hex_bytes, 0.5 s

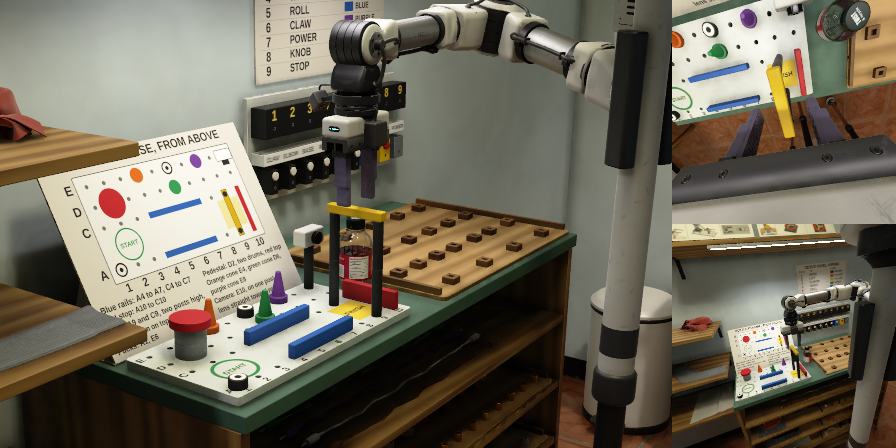R 33 369 1491, 1 100 -1, 58 0 82, 54. Base. Camera 568, 0 27 96, 100 -1 0

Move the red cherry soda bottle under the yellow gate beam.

9C59C36EC7BB5944E6828800800800
